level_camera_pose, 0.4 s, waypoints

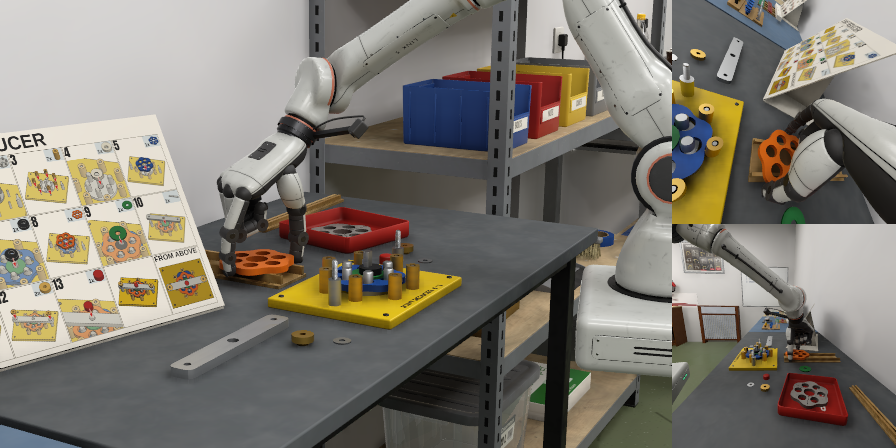R -113 467 1685, 1 100 -1, -81 0 -59, 68, tips 21 5 177, 22 127 178, 9 62 93, -14 58 82, -30 58 75. Base. Camera 501, 0 24 97, 100 0 0
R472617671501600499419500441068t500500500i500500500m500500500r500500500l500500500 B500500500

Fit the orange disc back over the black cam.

R476608669501600499415500447053t502539497i502461497m500502496r500503497l500501498
